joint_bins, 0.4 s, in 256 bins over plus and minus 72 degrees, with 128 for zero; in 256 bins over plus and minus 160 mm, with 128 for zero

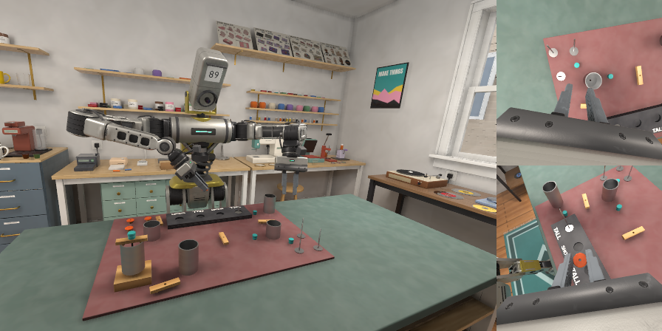R joints 101 53 -110 130 -93 35 1, 364 -46 983, 17 64 -75, 97 -25 0, 24. L joints 96 47 -93 89 -92 73 20, 557 216 1010, 31 -14 -94, -40 -92 0, 26. Torso joints 421. Base. Camera 1206 -222 1269, -90 38 -22, 38 92 6

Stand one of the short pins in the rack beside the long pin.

128 102 132 123 108 130 162 48 121 112 125 83 132 120 111 59 124 128 128 128
